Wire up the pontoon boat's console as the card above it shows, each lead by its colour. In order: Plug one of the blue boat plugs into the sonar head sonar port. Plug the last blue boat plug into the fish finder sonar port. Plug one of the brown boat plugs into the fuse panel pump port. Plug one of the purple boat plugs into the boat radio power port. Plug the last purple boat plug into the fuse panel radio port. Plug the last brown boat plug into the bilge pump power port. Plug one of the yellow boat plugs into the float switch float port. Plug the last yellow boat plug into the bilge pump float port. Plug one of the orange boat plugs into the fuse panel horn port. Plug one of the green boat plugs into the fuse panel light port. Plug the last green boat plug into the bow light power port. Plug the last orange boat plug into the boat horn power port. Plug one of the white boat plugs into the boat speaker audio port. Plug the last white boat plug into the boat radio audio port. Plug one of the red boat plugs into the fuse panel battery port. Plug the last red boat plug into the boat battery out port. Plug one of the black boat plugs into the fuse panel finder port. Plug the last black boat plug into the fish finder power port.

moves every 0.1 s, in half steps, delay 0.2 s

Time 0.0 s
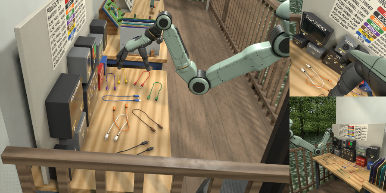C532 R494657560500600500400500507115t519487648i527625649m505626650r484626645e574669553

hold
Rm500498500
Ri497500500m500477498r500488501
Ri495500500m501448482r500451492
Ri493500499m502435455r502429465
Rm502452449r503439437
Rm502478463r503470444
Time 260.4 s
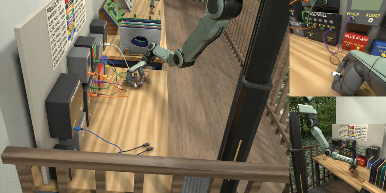C532 R495732644503588452400501496001t524541629i525567631m508554576r486552567e561663603

R476444514500552496500t500509496i501491495
R470444520497556495500
R464442525497560495500
R459442526497562495500
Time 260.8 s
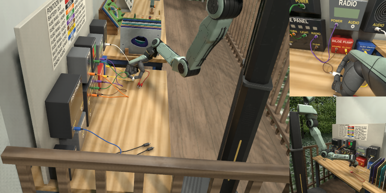C532 R491721646489588453405505530001t523541629i525567631m508554576r486552567e567670591

R457444525496562498500
R457448522496558498500
R458450519496558498500
R458452519496558498500
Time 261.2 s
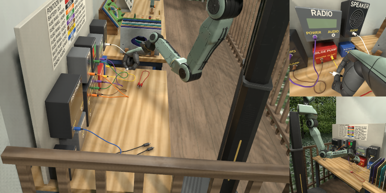C532 R482708652472587460429510570001t523541629i524567631m508554576r486552567e567672584

R458454519496558498500
R454456520496558500500
R448462518496556500500
R444474511497546499500
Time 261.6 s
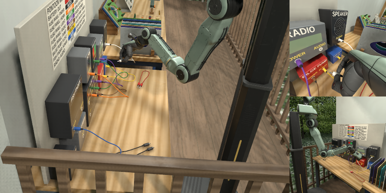C532 R472697657458587473467514593001t523541629i524567631m508554576r486552567e562672582

R446484506497534499500
R465494504497520499500
R485498502500508500500
R496498500
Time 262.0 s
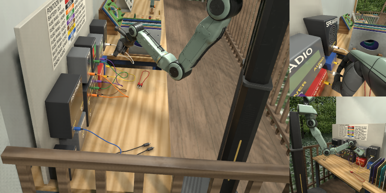C532 R460691661450586487502517599001t523541629i524567631m508554576r486552567e552668584

Rt501506497i501494497
Rt501504498i501496498
hold
Rm500500501r500500501
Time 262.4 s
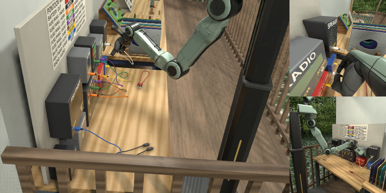C532 R458690661450586488506517598001t523541629i524567631m508554576r486552567e550667584

hold
hold
R492496502500502496500
R481492504498502492500
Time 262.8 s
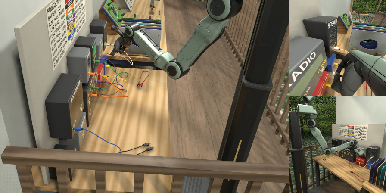C532 R458690661450586488505517598001t524541629i525567631m508554576r486552568e550667584

R477490504499502489500
R480494502500502491500
R484496500500502496500
R488498500
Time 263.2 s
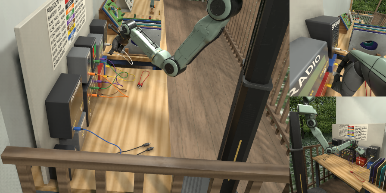C532 R455689662454588488508517598001t524541629i525567631m508554576r486552568e546665587

R491498500
R494500501
R494502501
R491500500
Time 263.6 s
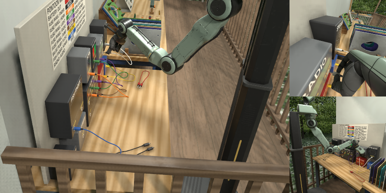C532 R452689662456589488509517598001t524541629i525567631m508554576r486552568e543663588

R491500500
R491500500
R493500499
Rt501505498
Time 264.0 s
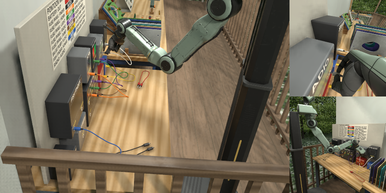C532 R451689662456589488509517598001t524541629i525567631m508554576r486552568e542662588

Rt502506497i501495497
Rt502507497i501494497r500500499
Rt502508496i501493496m500500499
Rt502511495i502490494m501500500
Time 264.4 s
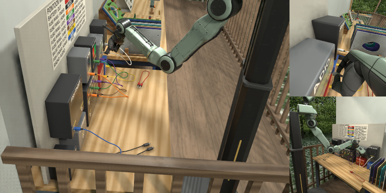C532 R450689662456589488509517598001t524541628i525567631m508554576r486552568e541662588

R497498499499500503500t502517492i503485491m500500501r500500501
R496498498500500504500t503520489i504482488r500500501
R493498499500500504500t503521489i504481488m500500499
R488498500500502504500i504480488m500500499r500500499
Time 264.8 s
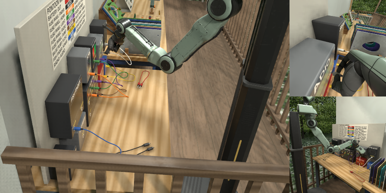C532 R450689662455589488509518598000t524541628i525567631m508554576r486552567e542662588

R487498498i504480487
R486498499
R484498500
R481498499
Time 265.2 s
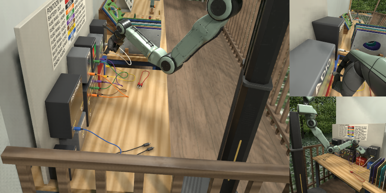C532 R449689662453587489509518598000t523542629i525568632m508554576r486552567e542662588

R478498498
R479498500
R482498501
hold
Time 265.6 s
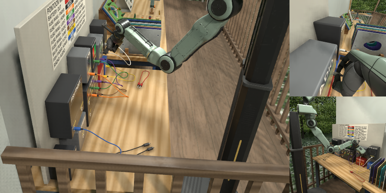C532 R447689662453588489509518598000t523542628i525568632m508554576r486551567e540661588

Rt503520489i504479486
hold
R487498501
R493498499
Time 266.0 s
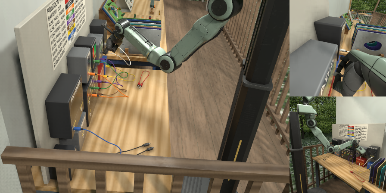C532 R447689662453587489509518598000t521542628i525568632m508554576r486551567e540661588

R500498500t503515493i503483490
R502498499t501505498i501494497
Rt499500500i499500500
Rt499499500i498501500
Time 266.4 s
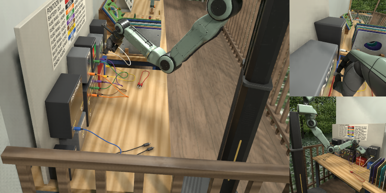C532 R447689662453587489509518598000t521542628i525568632m508554576r486551567e541662588

Ri499501500
Rt500498500i500501500
Rt500496499i500503499
Rt500493500i499509498m500499504r500499504
Rt501493500i499511498m500499508r500499506
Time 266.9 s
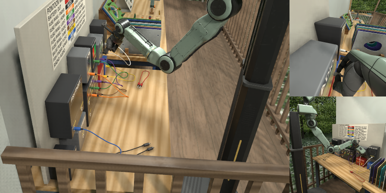C532 R447688662453587489509518598001t521541629i524569633m508554576r486551567e541662588

Rt501496501i499506499m500498509r500499506
R504498500t501499500i500501500m500500507r500499507
R524490502m500500506r500499506
R550482504500496500500t500501500r500498505
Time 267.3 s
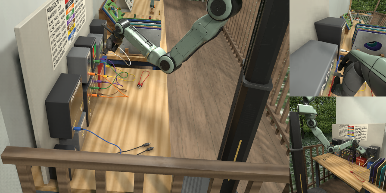C532 R447688662453587489509518598013t522534628i523579631m508552583r486550573e541662588

R572478505502482499500r500499503
R585480504504468500500
R593496502505456501500
R598512502504448502500
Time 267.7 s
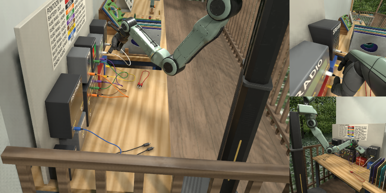C532 R455686662453587488506517598011t522535628i523578631m508552589r487549579e547665587

R595522506504446502500m500500501
R594532507504446502500
R589542507505446504500
R583550504505446504500
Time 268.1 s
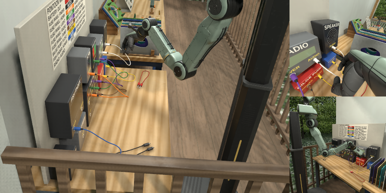C532 R476686662459588476472513595011t522535629i523578631m508552589r487548580e562670587

R574560501503446505500
R566572504503446505500
R558578504503446505500
R544576505502452503500
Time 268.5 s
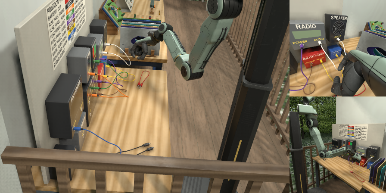C532 R495696663469588464435507576011t522535629i523578631m508552590r487548580e571671589

R533572506502456503500
R526568506502460503500
R518566503502466503500
R514556501501474502500
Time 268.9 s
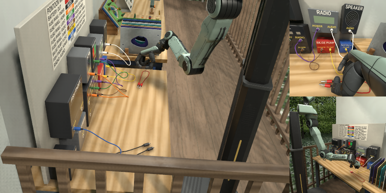C532 R507713663481587456411503545011t522535629i523578631m508552590r487548580e573668598

R509534500500486500500
R504514500502494499500
hold
hold
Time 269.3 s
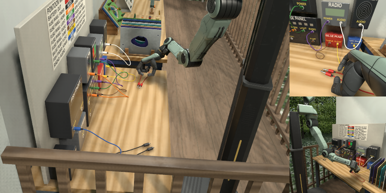C532 R512726663489587452402500522011t522535629i523578631m508552590r487548580e571662607

hold
R500500500
hold
R500506500
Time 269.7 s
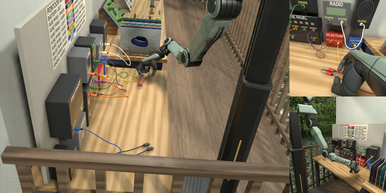C532 R512727663490587452402501521011t522535629i523578631m508552590r487548580e571662608

R497520502501498502500
R493530504501496502500
R491534505500496500500
R492534502
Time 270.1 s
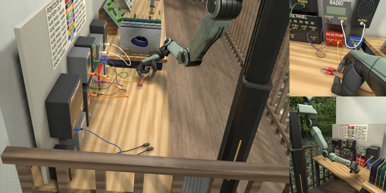C532 R512729664490587453402500521011t522535629i523578631m508552590r487548580e571662608

R496528498
R501522495
R500514496
R495508496
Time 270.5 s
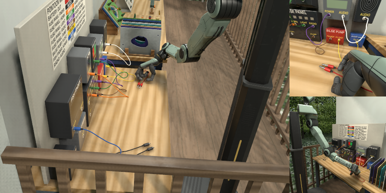C532 R510736664491587452402500519011t522535629i523578631m508552590r487548580e569658613

R485506495
R478502494
R477500492
R482500489
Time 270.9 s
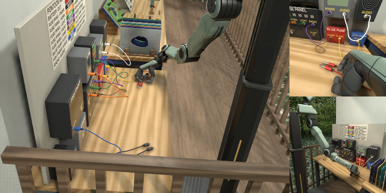C532 R509739663491587452402500519011t522535629i523578631m508552590r487548580e568658613

R495502482
R501502477
R500502475
R498502476
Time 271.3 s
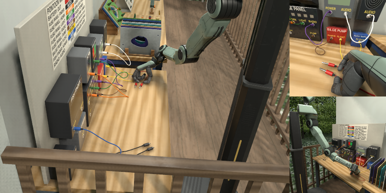C532 R505739661491588452402500519011t522535629i523578631m508552590r487548580e567660610

R497500479500498500500i500499499
R498502480t500502500i500497500
Rt500504500i500495500
R502502496
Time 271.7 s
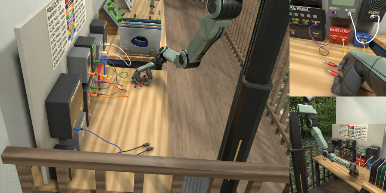C532 R505739656491588453402500519011t522535629i523578631m508552590r487548580e568664604

R502504499t500503500i500495500
Ri501495500
Ri501495500
Rt500502500i501495500
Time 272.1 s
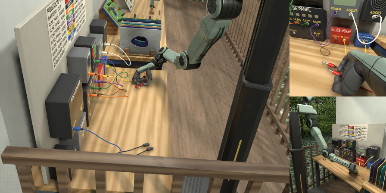C532 R505739654491588453402500518005t522539629i524573631m508552590r487548580e568664603

Rt500499500i500499499
Rt500503499i500496498m500500498r500500499
Rt500506498i501494497m500499496r500500496
Rt500507498i501493497
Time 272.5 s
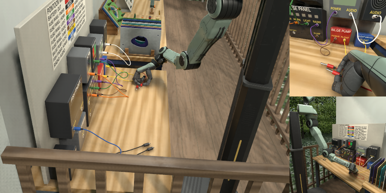C532 R505739654491588453402500518002t522539629i525569631m508552590r487548580e568664603

Rm500500496r500500496
Ri501494497m500500496r500500497
Rm500500496r500500497
R500498500t501508497i502492497m500500496r500501497
